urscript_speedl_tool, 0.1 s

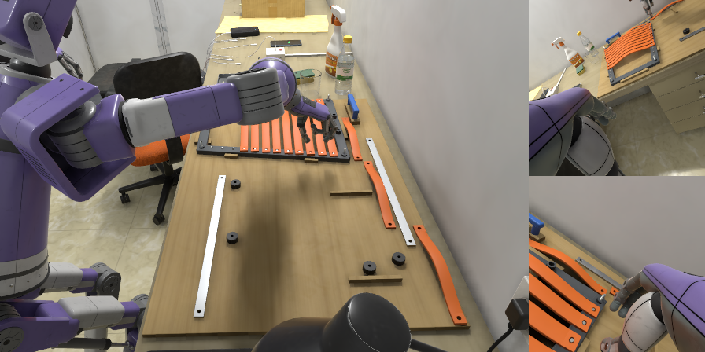R 128 606 965, 11 99 1, 99 -11 0, 35, tips 15 22 124, 23 72 125, 7 72 125, -10 40 66. L -629 494 1130, 0 100 0, -95 0 -30, 96, tips 15 12 123, 21 -106 124, 4 -106 125, -13 -107 122. Base. Camera 1479, -2 61 79, 100 3 0

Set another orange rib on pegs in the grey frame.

speedl(in_tool([-0.155, 0.185, 0.017, 0.13, 0.00, -0.09]), a=5) # right
rq_move(161) # right
set_thumb([0.000, 0.000, 0.000]) # right
set_index([0.000, 0.000, 0.000]) # right
set_middle([0.000, 0.000, 0.000]) # right
set_ring([0.000, 0.000, 0.000]) # right
speedl(in_tool([0.000, 0.000, 0.000, 0.00, 0.00, 0.00]), a=5) # left
rq_move(0) # left
set_thumb([0.000, 0.000, 0.000]) # left
set_index([0.000, 0.000, 0.000]) # left
set_middle([0.000, 0.000, 0.000]) # left
set_ring([0.000, 0.000, 0.000]) # left
set_base([0.000, 0.000, 0.00])
